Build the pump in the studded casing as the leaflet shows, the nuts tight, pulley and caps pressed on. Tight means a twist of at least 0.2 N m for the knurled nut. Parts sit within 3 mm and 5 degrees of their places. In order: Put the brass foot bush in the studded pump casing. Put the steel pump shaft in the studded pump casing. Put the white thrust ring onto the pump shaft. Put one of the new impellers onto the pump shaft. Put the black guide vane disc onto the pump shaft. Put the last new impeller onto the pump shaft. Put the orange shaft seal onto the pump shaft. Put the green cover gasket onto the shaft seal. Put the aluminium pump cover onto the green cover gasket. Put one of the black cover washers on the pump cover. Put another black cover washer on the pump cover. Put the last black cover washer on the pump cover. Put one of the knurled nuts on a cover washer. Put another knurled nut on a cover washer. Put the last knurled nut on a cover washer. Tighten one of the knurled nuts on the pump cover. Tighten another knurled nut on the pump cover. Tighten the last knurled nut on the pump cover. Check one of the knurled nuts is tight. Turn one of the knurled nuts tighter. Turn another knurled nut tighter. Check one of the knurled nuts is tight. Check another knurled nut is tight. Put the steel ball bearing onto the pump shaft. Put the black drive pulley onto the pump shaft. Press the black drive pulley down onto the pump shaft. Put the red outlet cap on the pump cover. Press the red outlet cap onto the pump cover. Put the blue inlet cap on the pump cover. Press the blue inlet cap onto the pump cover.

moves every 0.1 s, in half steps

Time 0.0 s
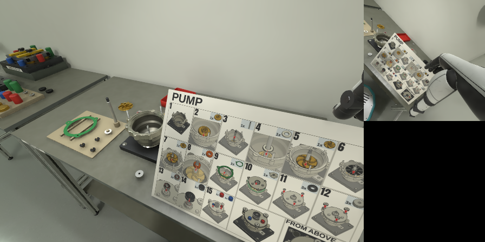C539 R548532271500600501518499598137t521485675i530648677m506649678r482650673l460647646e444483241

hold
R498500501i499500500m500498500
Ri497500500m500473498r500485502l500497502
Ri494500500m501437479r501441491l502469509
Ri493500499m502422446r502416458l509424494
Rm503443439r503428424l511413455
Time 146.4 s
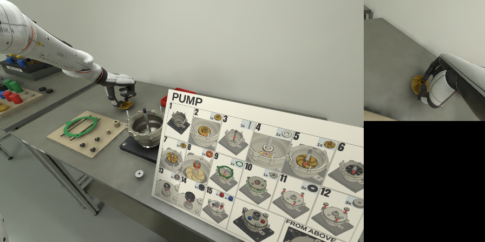C539 R427610423504600507550492586004t524548655i526582658m509564590r486560581l469559573e432504297

R501486497i503483490
R504488498t502518491i503482489r500501499
R504488498
R504490498t503519491m500500499l500501499
hold
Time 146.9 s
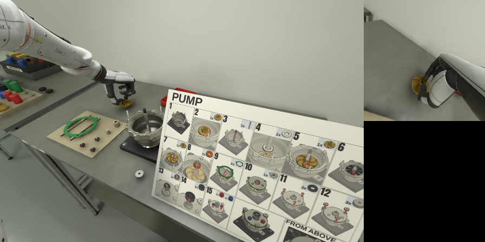C539 R427608423504600507550492586004t524548655i525582658m509564590r486561580l469559573e432503296

hold
R501496497
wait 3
R504490495
R505480493
R508468489
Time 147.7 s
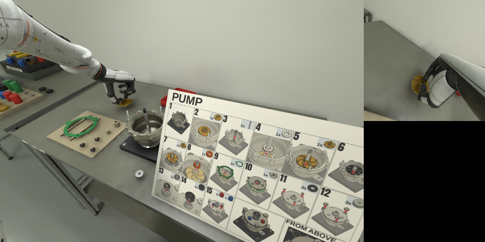C539 R427606422504600507550492586004t524548655i525582658m509564589r486561580l468560572e433502295

R511462487
R514456484
R517454480
R519456477499500503500
R520458474
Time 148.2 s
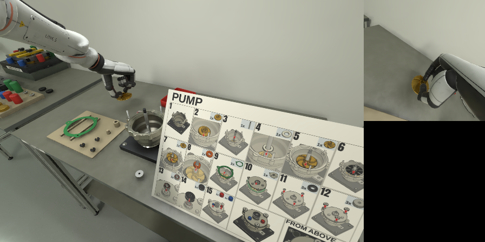C539 R431595418503600507550492586004t524548655i525582658m509564589r486561580l468560572e435497288

R519456472501500502500
R520456469503500501500
R521456467
R523460466501500502500
R525462465
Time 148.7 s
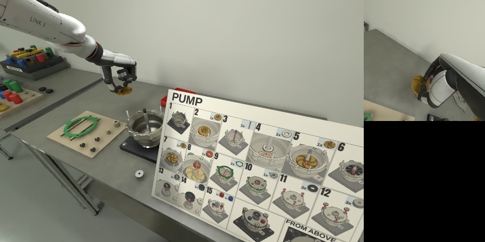C539 R436584410502600509550491586004t524548656i525582658m509564589r486561580l468560572e439490276

R524464463501500502500
R523466461
R526468459501500502500
R526470459
R525474460501500502500
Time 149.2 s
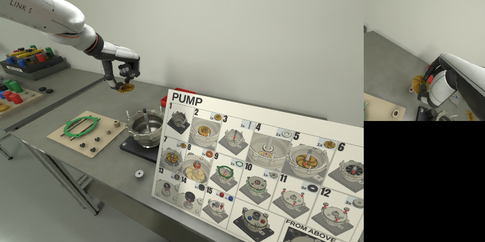C539 R443575400501599511550490586004t524548656i526582658m509564589r486561580l468560572e442486264

R525478460
R526480459
R526482459500500500500
R527486457
R527488457
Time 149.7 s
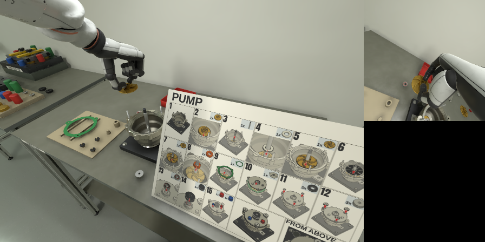C539 R450571389500599512550490586004t524548656i526582658m509564589r486561580l468560572e444483251

R527488457
R527488457
R529488456
R531490455
R531494455
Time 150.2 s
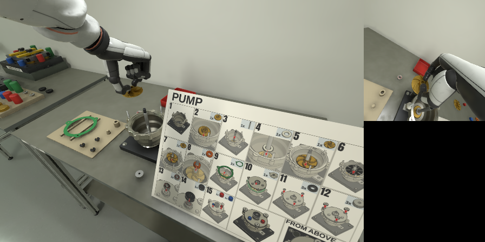C539 R457568377500599512550490586004t524548656i526582658m509564589r486561580l468560572e445483239

R531494455
R530496458
R528500459
R528506459
R526508462
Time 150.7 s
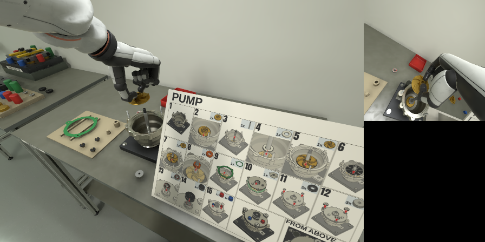C539 R465569365500599512550490586004t524548656i526582658m509564589r486561580l468560572e444484227

R523508466
R516506474
R511504481
hold
R503500496
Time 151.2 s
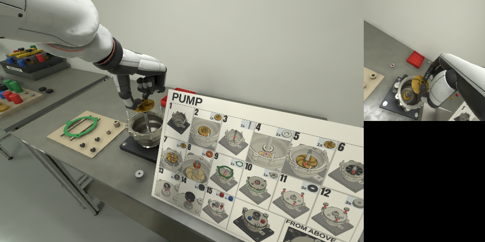C539 R469570359500599512550490586004t524548656i526582658m509564589r486561580l468560572e442485222

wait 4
R500498500
hold
R500500500
hold
hold
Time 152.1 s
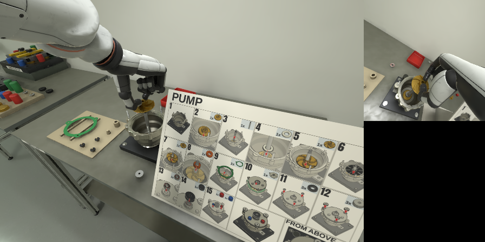C539 R469571359500599511550490586004t524548656i526582658m509564589r486561580l468560572e442485223

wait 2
R502500499
R503504501499500503500
R503508501
R502508499498500501500
R501508497
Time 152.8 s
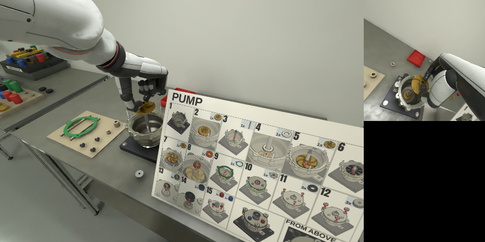C539 R469573359499599510551492586004t524548656i526582658m509564589r486561580l468560572e442484224

R500510500
R500510500t502519491i504481489r500500499
R499510498
R499510498
R500510500
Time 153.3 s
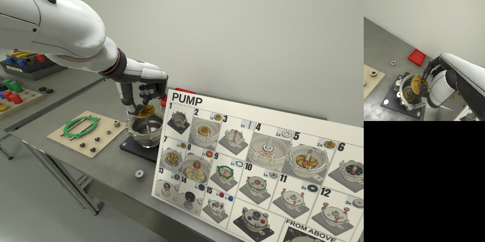C539 R469576359499599510550492586004t524548656i530581658m509564589r486561579l468560572e442484225

R500508500
R500508500
R501506497
R501506497
hold
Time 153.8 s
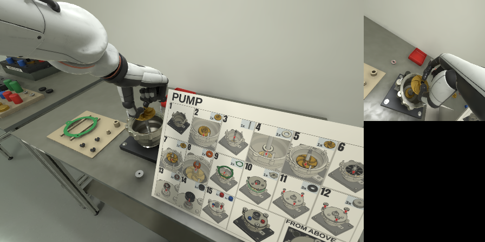C539 R469579359499599510550492586004t524548656i530581658m509564589r486561579l468560572e443484226

R500500500t504519490
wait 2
R502498499
hold
R502500499
R503504496
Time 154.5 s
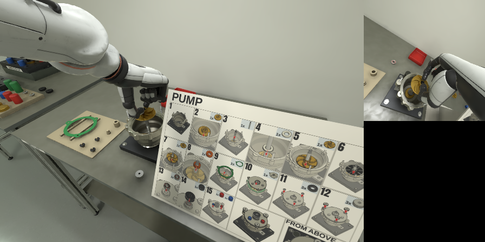C539 R469579359499599510550492586004t524548656i530581658m509564589r486561579l468560572e443484226

R503506496
R504508498
R504510498t505519491i499481488
R501512497
R499514498
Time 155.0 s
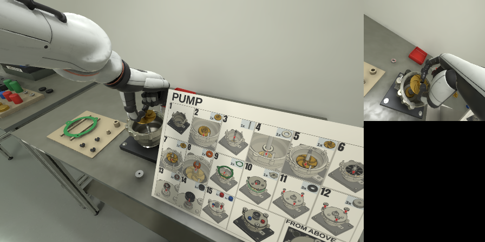C539 R469582359499599510550492586004t525547656i537580658m509564589r486561579l468560572e443484227

R501514497t505520490i494481487
R502512499
R502510499
R500508500i502482489
R500504500i503484490
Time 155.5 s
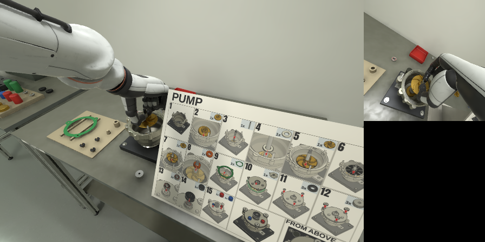C539 R470586359499599510551492586004t526547656i527581658m509564589r486561579l468560572e443484228

hold
hold
hold
R501500497t503516492i503487492
Rt501505498i501495498
Rt500499500i500501500
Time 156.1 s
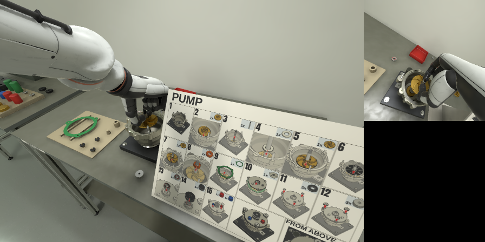C539 R470586359499599510550492586005t527547656i526581658m509564589r486561579l468560572e443484228

R500498500t500498500i500502500
Rt500498500i499503500
Rt499496500i499507500m500499504r500499502l500499502
Rt499493499i499510499m500498509r500496505l502496504
Rt498496499m500497511r500497509l501498506
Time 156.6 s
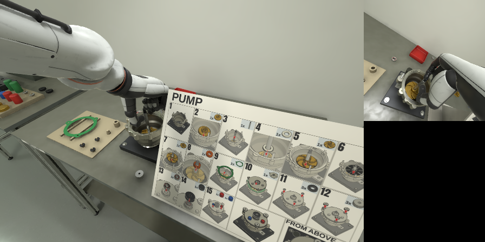C539 R469586359499599510550492586014t526541656i525590657m509562596r486558583l469557575e443484228

Rm500499510r500499505l502497505
Rt499501499i500501500m500500507r500500503l501499507
Rr500500503
Rm500500502l500501504
Rt500499500i500501500m500500501r500500503l500500502
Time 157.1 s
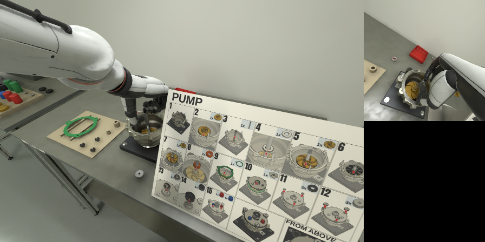C539 R469586359499599510550492586015t525541655i525592657m509561604r486557590l470556583e443484228

R500498500r500500503l500500502
R500496500r500500503
Rr500500503
hold
hold
R502494499m500500501
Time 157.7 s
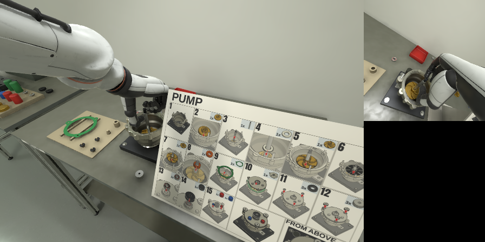C539 R469585359499599510550492586016t525540655i525593657m509561605r486557594l470555585e443484228

R502484499e500486500
R500472500e501470502
R500460500e501460502
R501450497e499458498
R501444497e500458496
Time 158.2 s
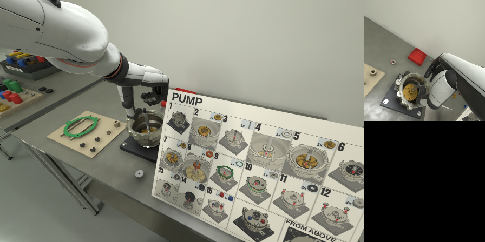C539 R469576359499599510550492586016t525540655i525593657m509561606r486557594l470555585e443476228

R502452499e499460498
R500460500e501460502
R500460500e501458502
R500460500e501458502
R502458499e501458502
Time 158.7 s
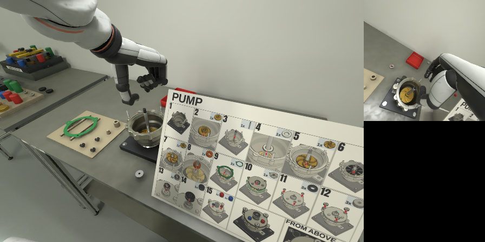C539 R469564359499599510551492586016t525540655i525593657m509561606r486557594l470555585e443464228

R502458499e500458500
R502458499e500458500
R500460500e501458502
R499468498e500458504
R501480497e501468506
